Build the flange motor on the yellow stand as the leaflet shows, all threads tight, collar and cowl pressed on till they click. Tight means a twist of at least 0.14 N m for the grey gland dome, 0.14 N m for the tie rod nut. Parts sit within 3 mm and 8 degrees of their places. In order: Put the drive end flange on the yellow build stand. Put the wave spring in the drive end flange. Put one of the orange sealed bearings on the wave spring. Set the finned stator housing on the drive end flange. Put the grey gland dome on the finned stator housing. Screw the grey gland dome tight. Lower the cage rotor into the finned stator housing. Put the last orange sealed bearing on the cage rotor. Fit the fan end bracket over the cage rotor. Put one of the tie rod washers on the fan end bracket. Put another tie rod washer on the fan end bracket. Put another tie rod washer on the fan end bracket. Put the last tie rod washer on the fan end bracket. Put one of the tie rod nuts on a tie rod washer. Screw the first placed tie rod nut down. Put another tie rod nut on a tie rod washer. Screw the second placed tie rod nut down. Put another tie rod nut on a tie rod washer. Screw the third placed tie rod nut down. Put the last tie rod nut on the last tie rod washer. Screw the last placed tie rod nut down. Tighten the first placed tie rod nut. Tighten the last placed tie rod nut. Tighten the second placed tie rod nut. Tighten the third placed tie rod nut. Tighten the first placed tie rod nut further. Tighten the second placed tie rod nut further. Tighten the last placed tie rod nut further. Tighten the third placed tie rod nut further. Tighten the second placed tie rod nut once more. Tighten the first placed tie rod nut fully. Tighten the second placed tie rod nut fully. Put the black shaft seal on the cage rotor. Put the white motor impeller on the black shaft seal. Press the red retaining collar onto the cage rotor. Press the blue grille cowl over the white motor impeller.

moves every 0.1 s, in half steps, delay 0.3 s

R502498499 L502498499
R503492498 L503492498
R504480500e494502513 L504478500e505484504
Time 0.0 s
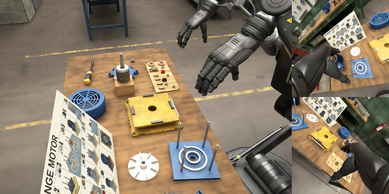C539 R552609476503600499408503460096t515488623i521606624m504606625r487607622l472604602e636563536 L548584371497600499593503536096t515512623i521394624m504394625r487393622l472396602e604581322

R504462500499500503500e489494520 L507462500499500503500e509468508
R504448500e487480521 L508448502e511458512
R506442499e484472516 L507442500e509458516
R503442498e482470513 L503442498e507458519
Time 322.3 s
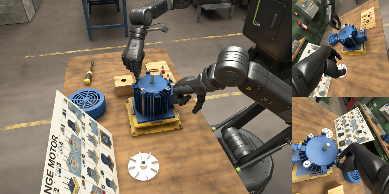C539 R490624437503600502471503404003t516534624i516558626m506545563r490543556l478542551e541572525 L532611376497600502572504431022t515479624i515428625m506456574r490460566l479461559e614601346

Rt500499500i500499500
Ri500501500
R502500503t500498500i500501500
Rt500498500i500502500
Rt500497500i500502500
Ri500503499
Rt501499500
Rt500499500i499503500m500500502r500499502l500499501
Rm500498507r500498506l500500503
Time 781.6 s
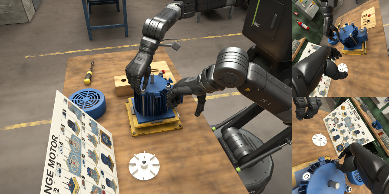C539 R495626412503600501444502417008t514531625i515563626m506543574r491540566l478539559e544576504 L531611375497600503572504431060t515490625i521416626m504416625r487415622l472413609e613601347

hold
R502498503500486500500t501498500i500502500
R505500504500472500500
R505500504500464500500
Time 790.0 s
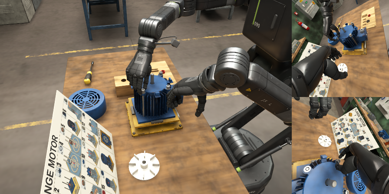C539 R495625412503600501457502410011t515528624i515565625m507544574r490540566l479539560e544573504 L531611375497600503572504431060t515490625i521416626m504416625r487415622l472413609e613601347

R512498530t501511497i502489497m500499497r500500497l500500498
R518496515t500499500i500501500m499499500r501500500l500501500
R518498494t500504499i500496499m500500499r500500499l500500499
R518500483t499492502i498507502m500500502r500500502l500500501
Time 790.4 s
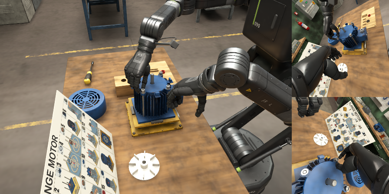C539 R494626416503600501448503415005t515533624i515562624m507544574r490540566l479539559e542570508 L531611375498600503572504431060t515490625i521416626m504416625r487415622l472413609e613601347

R522500483i499505502
R530500485l501500501
R534500483
R518500460m499500500
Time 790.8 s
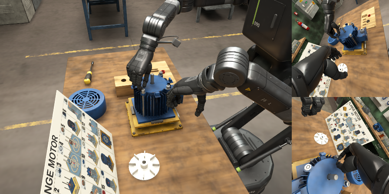C539 R495625417503600501447502415000t515536623i516558624m507543573r490540565l478539558e542570508 L531611375498600503572504431060t515490625i521416626m504416625r487415622l472413609e613601347

R496502445
R478498469
R479498503
R481498523t500501500
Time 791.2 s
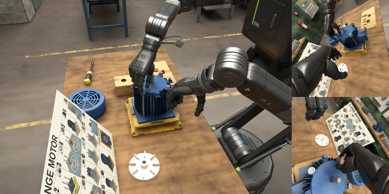C539 R498625413503600500448502415010t515530624i515566626m507544575r490540566l479539559e543570506 L531611375498600503572504431060t515490625i521416626m504416625r487415622l472413609e614601347

R479498524t497501500
R476498518t493500500
R477500516t489500500
R495500535
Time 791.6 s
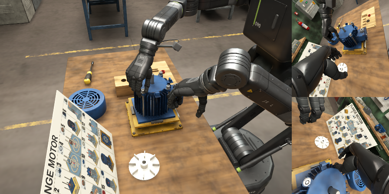C539 R495625408504600501449503414008t521531624i515564626m506544575r490540566l479539559e545572499 L532611375497600503572504431060t515490625i521416626m504416625r487415622l472413609e613601347

R516500556t487506499
R525500539t495505499
R522496506t501501500e497490511
R519496485500500500500t503500500
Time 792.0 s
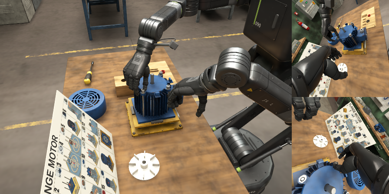C539 R493625414504600501448503415010t515528625i515564626m506544575r490540566l479539559e543572506 L531611375497600503572504431060t515490625i521416626m504416625r487415622l472413609e613601347

R521496484t503499500
R526498489i501497499
R526498492
R500498477i501493498
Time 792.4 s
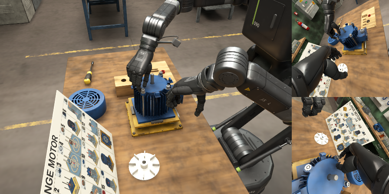C539 R496625416503600501447502415009t514531624i515566626m506544575r490540566l479539559e542570508 L531611375498600503572504431060t515490625i521416626m504416625r487415622l472413609e613601347

R476496458i500493499
R474498471i500497500
R484498500i500501500
R485498518t499504499i500502500
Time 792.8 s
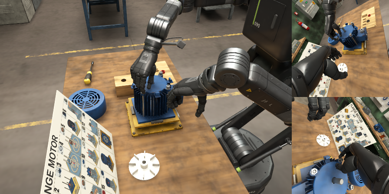C539 R497625411503600501448502415008t515530624i516563625m506544575r490540566l479539559e544571501 L532611375497600503572504431060t515490625i521416626m504416625r487415622l472413609e613601347

R483498519t497505499
R478500515t494505499
R478500517t491505499
R495500535t488506499
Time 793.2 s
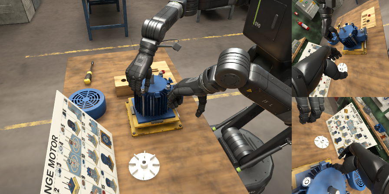C539 R495625409504600501448503415010t520527625i516562625m506544575r490540566l479539559e545572499 L532611375497600503572504431060t515490625i521416626m504416625r487415622l472413609e613601347

R517502553
R523500535t493505498e487488549
R522496506t501499500
R520494486t503498500
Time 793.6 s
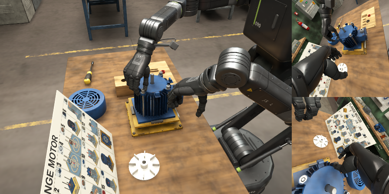C539 R493625413504600501448503415008t515530625i516563625m506544575r490540566l479539559e543572506 L532611375497600503572504431060t515490625i521416626m504416625r487415622l472413609e613601347

R523496484t503498501i500499500
R529496490
R523496496i501495499
R495496480
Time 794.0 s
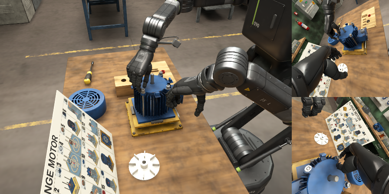C539 R496625415503600501447502415009t514531624i515567626m506544575r490540566l479539559e543570507 L531611375498600503572504431060t515490625i521416626m504416625r487415622l472413609e613601347

R471498457
R471500470i499500500
R484498500
R486496520
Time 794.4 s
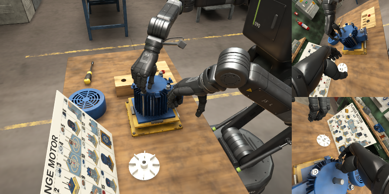C539 R498625411503600501448502415008t515530625i516563625m506544575r490540566l479539559e544571501 L532611375497600503572504431060t515490625i521416626m504416625r487415622l472413609e613601347

R482496522t496503499
R475496517t493502499
R472496516t490502499
R484496525t488503499
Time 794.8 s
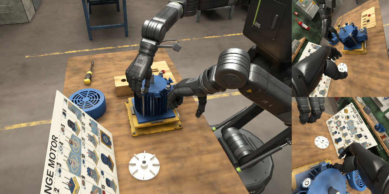C539 R495625408504600501448503415009t520529625i515563625m506544575r490540566l479539559e545572499 L532611375497600503572504431060t515490625i521416626m504416625r487415622l472413609e613601347

R498496536
R510498529t487505498
R516500507t490505498
R518498494t500501500
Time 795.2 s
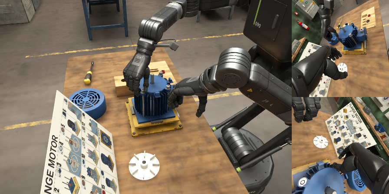C539 R493625410504600501448503415011t523527625i515563625m507544575r490540566l479539559e544572502 L532611375497600503572504431060t515490625i521416626m504416625r487415622l472413609e613601347

R511496496t503499501
hold
Rt503499500
R500494504t502500500
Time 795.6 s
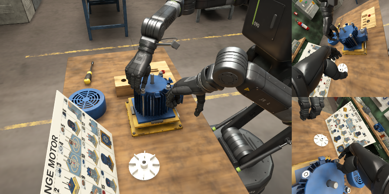C539 R494625413504600501448502415006t511532623i515563625m506544575r490540566l479539559e543572504 L531611375498600503572504431060t515490625i521416626m504416625r487415622l472413609e613601347

R502474503t501500500e500482500
R505454504e499470503
R506446503
R505454501
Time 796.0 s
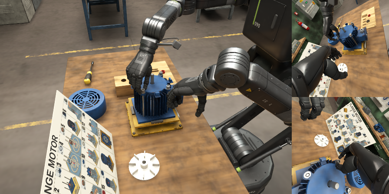C539 R495625412504600501448503415008t515530624i515563625m506544575r490540566l479539559e543570504 L531611375497600503572504431060t515490625i521416626m504416625r487415622l472413609e613602347

R504472502
hold
R502498503
hold
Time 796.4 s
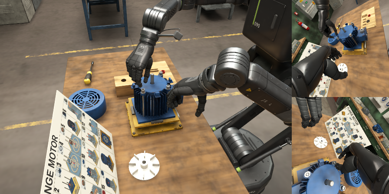C539 R496615412503600501448502415008t515530624i515563625m506544575r490540566l479539559e543565504 L531611375497600503572504431060t515490625i521416626m504416625r487415622l472413609e613601347

Ri500501500
Rt499496501i499507502
Rt499483503i499520503
Rt499468501i499532500
Rt500464498i500534497
